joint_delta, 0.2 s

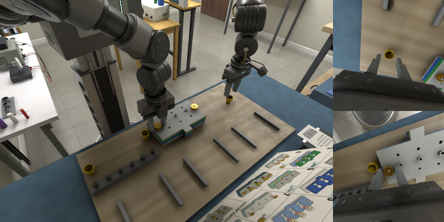R joints 109 -1 -132 103 -45 10 -156, 473 -53 70, 0 0 -100, 22 98 0, 35. L joints 103 32 -125 95 -61 9 -36, 549 291 72, 0 0 -100, -13 -99 0, 42. Torso joints 781. Camera 799 -312 554, -52 48 -71, 68 73 -1

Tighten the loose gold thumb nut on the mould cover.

R500500500500500500502500
